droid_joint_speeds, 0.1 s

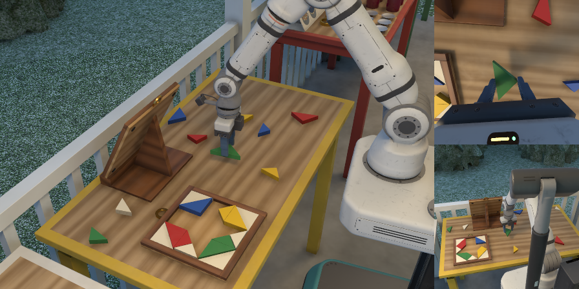R joints -4 33 116 -1 32 3, 533 29 73, 0 -1 -100, 2 -100 1, 48. Torso joints 505. Base. Camera 142 1140 960, 29 -75 -60, -94 -35 -1

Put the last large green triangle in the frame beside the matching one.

[-0.43, -0.03, 0.00, -0.08, 0.02, 1.02, 0.60, 0.000, 0.000, 0.000, 0.00]
